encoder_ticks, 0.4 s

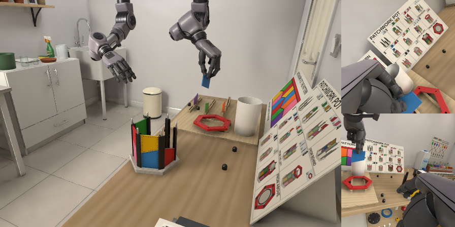R joints -7 -5 76 -124 63 111, 348 12 182, -17 43 -89, 64 73 24, 96, tips 15 -12 123, 26 105 124, 5 106 125, -16 106 122, -40 102 103. L joints -21 -4 109 -39 -79 78, 294 353 222, 0 0 -100, -26 -97 0, 0, tips 15 -39 124, 21 -52 126, 5 -54 125, -12 -43 56, -28 -40 51. Torso joints 732. Base. Camera 1168 556 426, -85 -35 -39, -39 92 2
1970,1996,2913,641,2769,3308,96,15,-12,123,26,105,124,5,106,125,-16,106,122,-40,102,103,1811,2006,3284,1599,1153,2940,0,15,-39,124,21,-52,126,5,-54,125,-12,-43,56,-28,-40,51,732,0,0,2048

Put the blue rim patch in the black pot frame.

1972,1996,2913,641,2769,3308,96,15,-12,123,26,105,124,5,106,125,-16,106,122,-40,102,103,1813,2006,3283,1599,1152,2939,1,18,-56,118,20,-41,121,5,-48,122,-12,-43,56,-27,-40,51,732,125,-4,2048
